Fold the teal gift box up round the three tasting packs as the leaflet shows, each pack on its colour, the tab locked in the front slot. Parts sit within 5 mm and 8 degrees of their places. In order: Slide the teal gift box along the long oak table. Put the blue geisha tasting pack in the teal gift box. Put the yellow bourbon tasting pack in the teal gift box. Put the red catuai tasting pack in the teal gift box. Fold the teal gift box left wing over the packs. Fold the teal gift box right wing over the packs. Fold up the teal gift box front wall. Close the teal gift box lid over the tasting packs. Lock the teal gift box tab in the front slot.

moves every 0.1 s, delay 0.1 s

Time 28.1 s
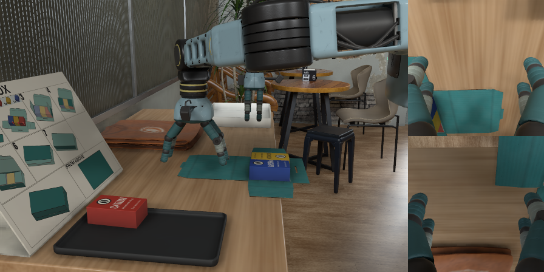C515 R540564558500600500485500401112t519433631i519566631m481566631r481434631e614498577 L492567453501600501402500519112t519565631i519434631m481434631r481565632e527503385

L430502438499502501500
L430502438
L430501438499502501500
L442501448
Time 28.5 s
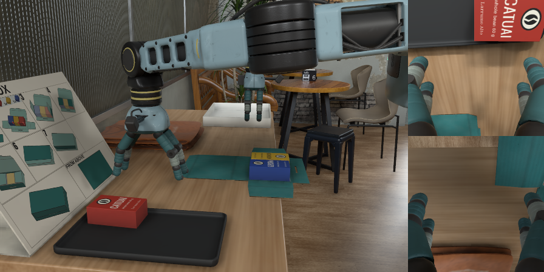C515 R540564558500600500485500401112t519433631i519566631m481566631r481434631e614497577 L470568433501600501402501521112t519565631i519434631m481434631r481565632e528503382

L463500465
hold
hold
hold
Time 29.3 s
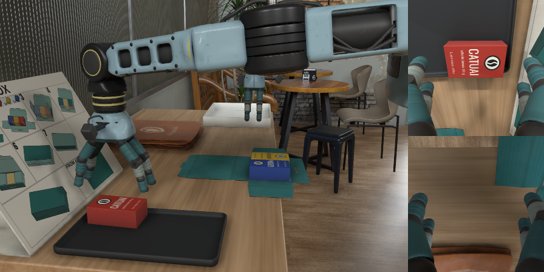C515 R540564558500600500485500401112t519433631i519566631m481566631r481434631e614497577 L458568422500600500403500522112t519566631i519434631m481434631r481565632e526504388

L501540502500499500500
L501539501
L502528500
hold
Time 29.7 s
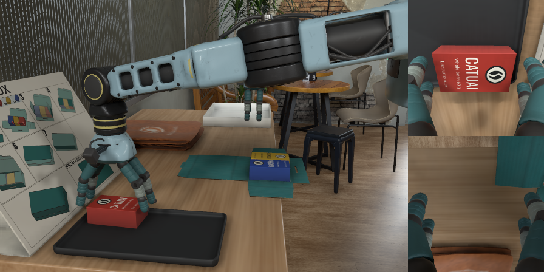C515 R540564558500600500485500401112t519433631i519566631m481566631r481434631e614497577 L458580423501600500402501522112t519565631i519434631m481434631r481565632e526508391

hold
hold
hold
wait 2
L502499500
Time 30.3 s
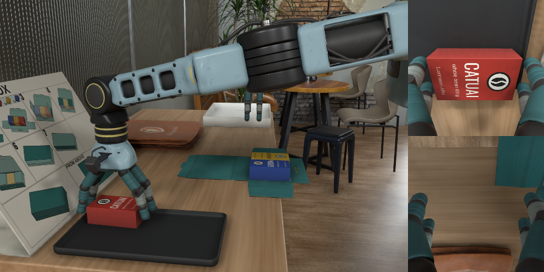C515 R540564558500600500485500401112t519433631i519566631m481566631r481434631e614497577 L458582423500600500402500521112t519566631i519434631m481434631r481565632e527510392

hold
hold
L502499500
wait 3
Lt500488500i500512500m500512500r500489500
L502498499
L502497499i500510499m500511499r500490499
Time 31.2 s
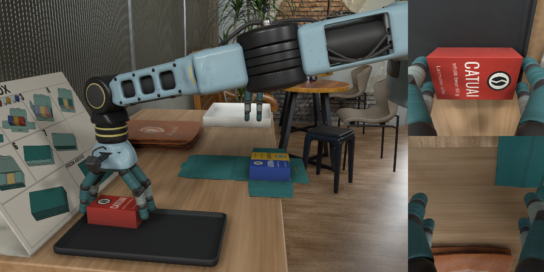C515 R540564558500600500485500401112t519433631i519566631m481566631r481434631e614497577 L458582423500600500402500521102t519559632i519440631m481440632r481560632e527510392

L502494499t500501501i500503502m500501501r500499501
L501481499t500495503i500511504m500509504r500491504
L503467502t500488503i500519504m500518504r500482504
L514459513i500519503m500518503
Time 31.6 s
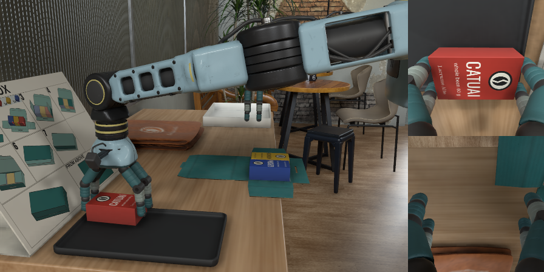C515 R540564558500600500485500401112t519433631i519566631m481566631r481434631e614497577 L458579423500600500402500521097t519557632i519443632m481443632r481557633e527509391

L529459526500499500500m500517503r500482503e501478481
L544464541
L556471552
L564481560500499499500
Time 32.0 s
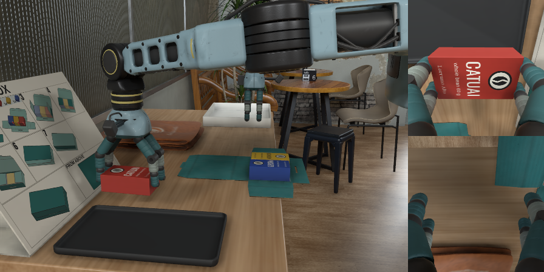C515 R540564557500600500485500401112t519433631i519566631m481566631r481434631e614498577 L466567431499600500402499521096t519556632i519443632m481443633r481556633e527503385

L567490564500498499500
L569497565
L569500566
L570501566501499499500
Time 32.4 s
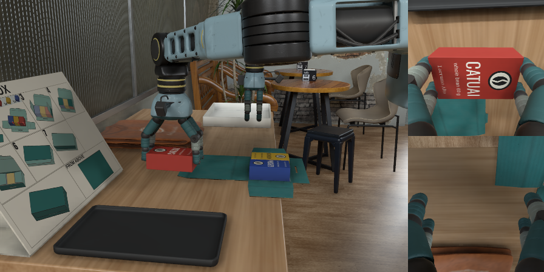C515 R540564558500600500485500401112t519433631i519566631m481566631r481434631e614498577 L486564452499600499402499519096t519556632i519443632m481443633r481556633e527501386

L570501567501499499500
L569501567
L569501566501499499500
L569501566501498499500
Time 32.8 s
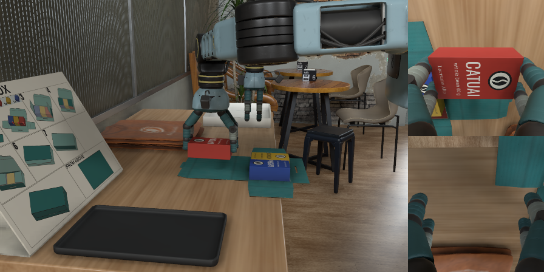C515 R540564558500600500485500401112t519433631i519566631m481566631r481434631e614498577 L507564473499600500402499518096t519556632i519443632m481443633r481556633e525501397

L569501565
L569504565
L568507565501499499500
L568511565501499500500
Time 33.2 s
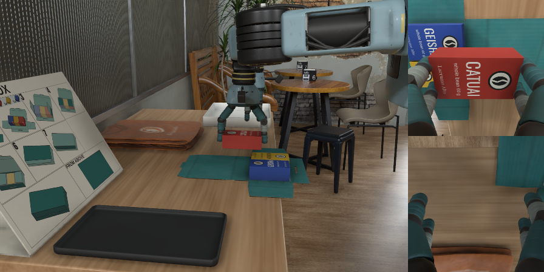C515 R540564558500600500485500401112t519433631i519566631m481566631r481434631e614498577 L528565494500600500401500516096t519556632i519443632m481443633r481556633e527503415

L564513561501499500500
L548510544501499500500
hold
hold
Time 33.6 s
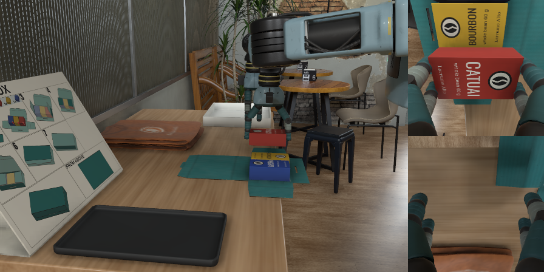C515 R540564558500600500485500401112t519433631i519566631m481566631r481434631e614498577 L546569513500600499401500515096t519556632i519443632m481443633r481556633e535506436

L503500501
hold
hold
L501512500
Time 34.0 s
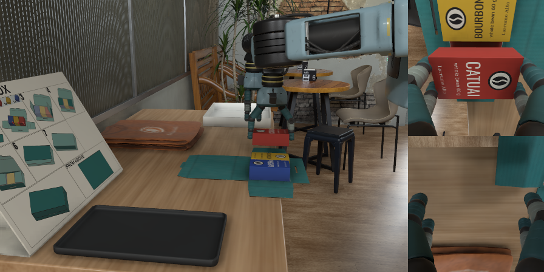C515 R540564558500600500485500401112t519433631i519566631m481566631r481434631e614498577 L547569514500600500401500515096t519556632i519443632m481443633r481556633e537506438

L501524501
L501532500
L500531499
L501525497
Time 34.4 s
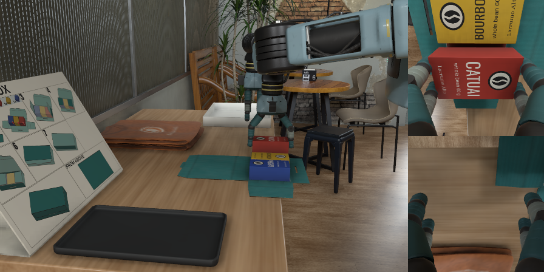C515 R540564558500600500485500401112t519433631i519566631m481566631r481434631e614498577 L547577514500600500401500515096t519556632i519443632m481443633r481556633e538509439

L500518497
L501511497
hold
hold
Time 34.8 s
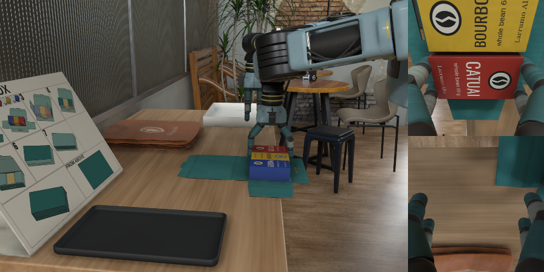C515 R540564558500600500485500401112t519433631i519566631m481566631r481434631e614498577 L547582514500600500401500515096t519556632i519443632m481443633r481556633e539512439

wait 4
L500499498
hold
hold
L500500498
hold
hold
Lt500495501i500510502m500509502r500491502
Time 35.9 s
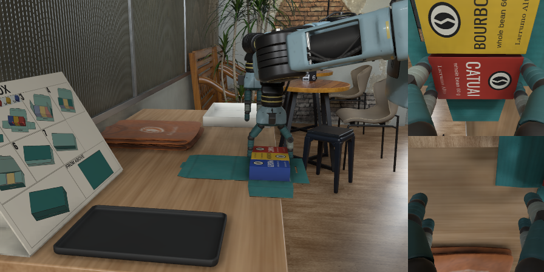C515 R540564558500600500485500401112t519433631i519566631m481566631r481434631e614498577 L547583514500600500401500515096t519556632i519443632m481443633r481556633e538512439

Lt500501500i500501500m500501500r500499500
Lt500502500i500498500m500498500r500502500
Lt500504500i500496500m500497500r500503500
Lt500504501i500496501
Lr500501501
Lt500501500
hold
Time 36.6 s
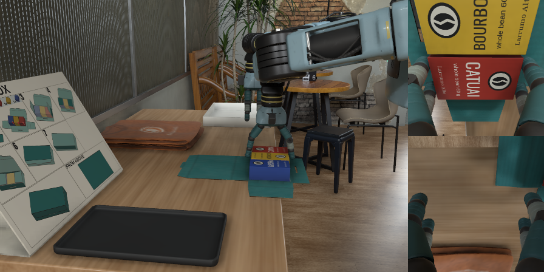C515 R540564558500600500485500401112t519433631i519566631m481566631r481434631e614498577 L547583514500600500401500515108t519562633i519438633m481439633r481561633e538512439

L500487499
L500467499
L500462501505497496500t500501500i500499499m500499500r500501499
L501476505514493489500t500503500i500498499m500497500r500503499
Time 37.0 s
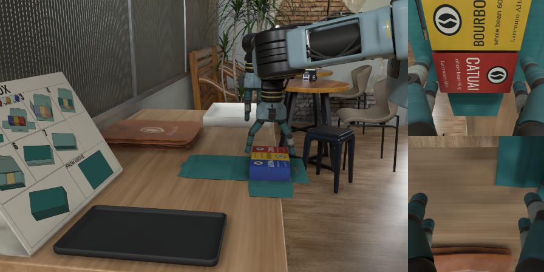C515 R540564558500600500485500401112t519433631i519566631m481566631r481434631e614498577 L547578514500600500401500515108t519562632i519438633m481439633r481560634e538511438

L500489507523488482500t500503499i500497499m500496499r500504498
L499488507529484478500t500502499r500504498
L496476503532481477500t500502499i500498499m500497499
L494465498533478478500r500502499
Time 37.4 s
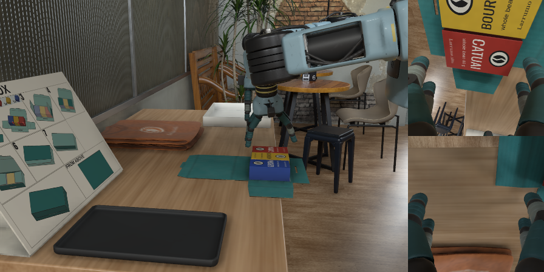C515 R540564558500600500485500401112t519433631i519566631m481566631r481434631e614498577 L547572517516596524401515504112t519565632i519435632m481436632r481564632e533513429

L491465491533475480500e489519430
L489472483532473482500
L489482480527477485500
L493490484518485490500
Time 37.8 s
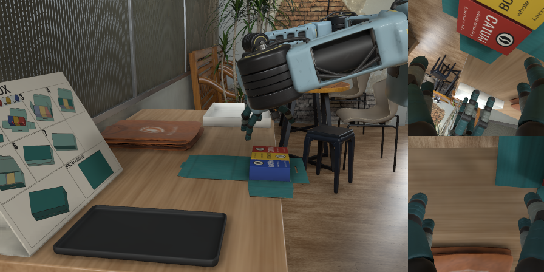C515 R540564558500600500485500401112t519433631i519566631m481566631r481434631e614497577 L544562515522577560408536487112t519566631i519434631m481434631r481565631e529519408

hold
hold
hold
hold
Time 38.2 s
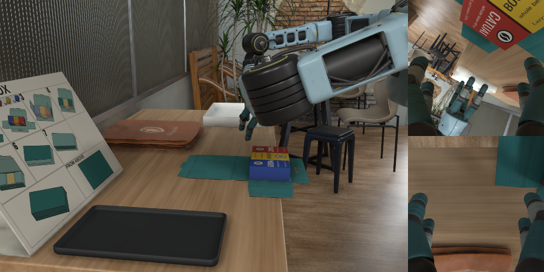C515 R540564558500600500485500401112t519433631i519566631m481566631r481434631e614497577 L543560513520568571412544483112t519566631i519434631m481434631r481565631e530522397

hold
R501497498 L501498498
R501492499e499494500 L501492499e500493501
R501484499e499486500 L501484499e500485501
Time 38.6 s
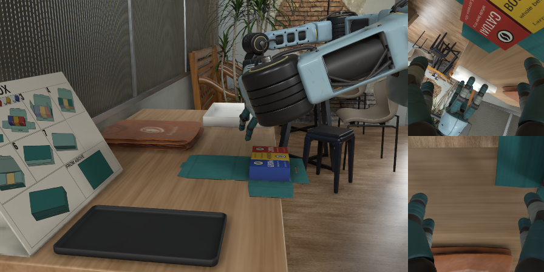C515 R540563558500600500485500401112t519433631i519566631m481566631r481434631e614497577 L543560512520568571412544483112t519566631i519434631m481434631r481565631e530522397

R501476499e498477500 L501475499e499476501
R501468499e499473500 L501468499e499472501
R501466498e499471500 L501466499e499470501
R501467498e498471500 L501468499e500470501
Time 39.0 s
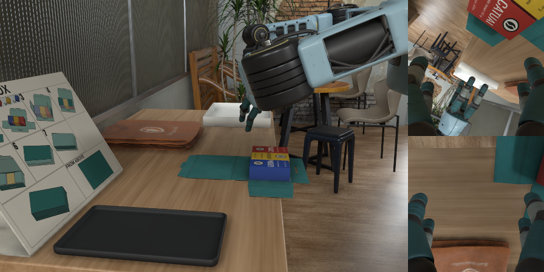C515 R540556558500600500485500401112t519433631i519566631m481566631r481434631e614491577 L543552513520568571412544483112t519566631i519434631m481434631r481565631e530516397

R501469499e498470499 L501469499e500470501
R501469499e498470499 L501469499e500470500
R500469499e498470499 L500469499e500470500
R501469499e498471499 L500469499e500470500
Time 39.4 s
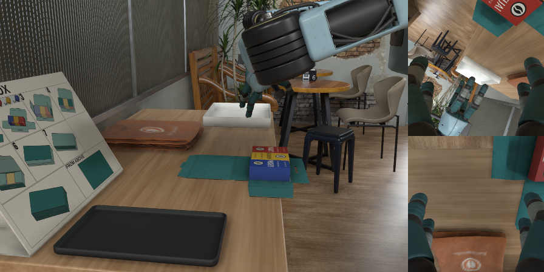C515 R540546558500600500485500401112t519433631i519566631m481566631r481434631e614482577 L543543513520568571412544483112t519566631i519434631m481434631r481565631e530507397

R501470499e498471499 L500470498e500471500
R501472499e498472499 L501473498e500472500
R501477499e498474499 L501478499e501475500
R501485498e497481499 L501485499e501482501
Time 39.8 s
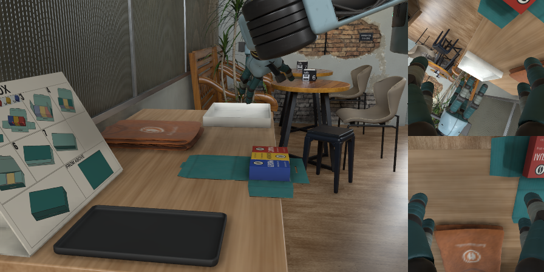C515 R540537558500600500485500401112t519433631i519566631m481566631r481434631e614473577 L543534513520568571412544483112t519566631i519434631m481434631r481565631e529498397

hold
hold
R500498499
hold
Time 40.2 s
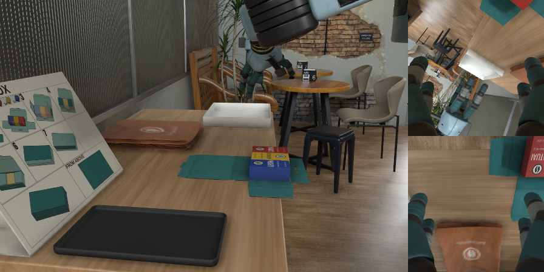C515 R540535558500600500485500401112t519433631i519566631m481566631r481434631e614468577 L543531513520568571412544483112t519566631i519434631m481434631r481565631e530493397

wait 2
B500498501
B499490507
B498477517
B497464526
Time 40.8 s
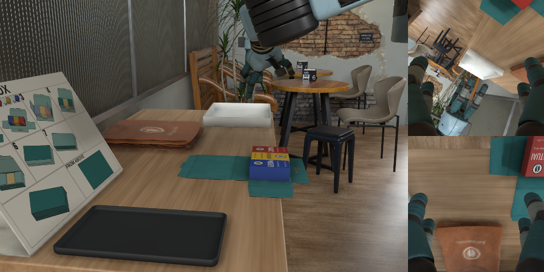C515 R540534558500600500486500401112t519433631i519566631m481566631r481434631e614468578 L543531513520567571412544483112t519566631i519434631m481434631r481565631e531493398

B497455533
B497449537
B497446539
B496448538
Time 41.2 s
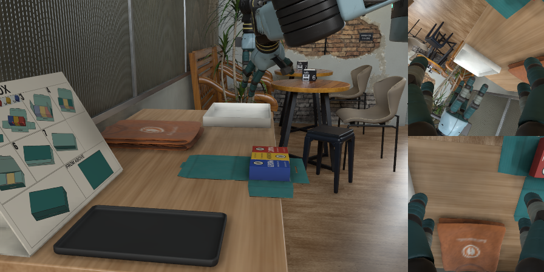C515 R538534566500600500495500400112t519433631i519566631m481566631r481434631e609468593 L545531522513568573414544474112t519566631i519434631m481434631r481565631e543493405

B497455533
B497465526
B498477517
B499490508
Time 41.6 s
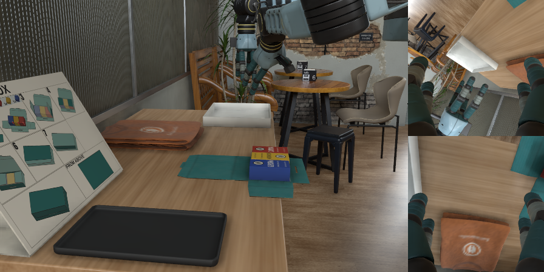C515 R535535575500600500505500400112t519433631i519566631m481566631r481434631e603468607 L546531531506568573417544466112t519566631i519434631m481434631r481565631e556493414

hold
hold
hold
hold
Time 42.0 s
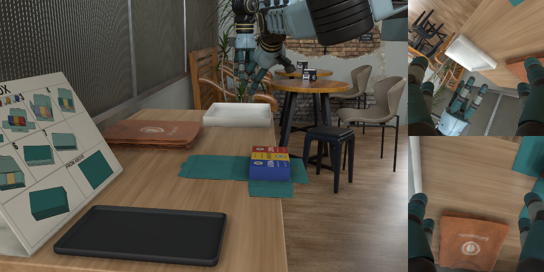C515 R534534575500600500507500400112t519433631i519566631m481566631r481434631e601468609 L546531531505567574417544465112t519566631i519434631m481434631r481565631e557493415

hold
hold
hold
hold
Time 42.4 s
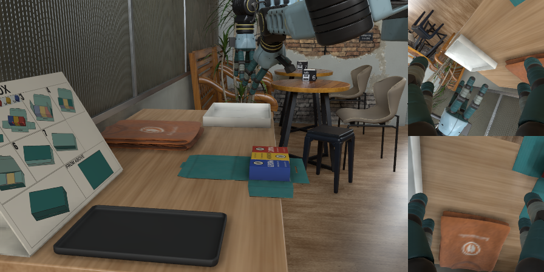C515 R534534576500600500506500400112t519433631i519566631m481566631r481434631e602468609 L546531532505568573417544465112t519566631i519434631m481434631r481565631e557493416

R513511489493501505500t500506500i500494500m500494500r500506500 L494518486510492496500
R525524481486503509500t500512500i500488500m500488500r500512500 L487538473520483493500
R536535474480504513500i500488500m500488500r500512500 L485555455526475492500
R540538470477505514500t500510500i500489500m500489500r500512500 L489559440527472494500
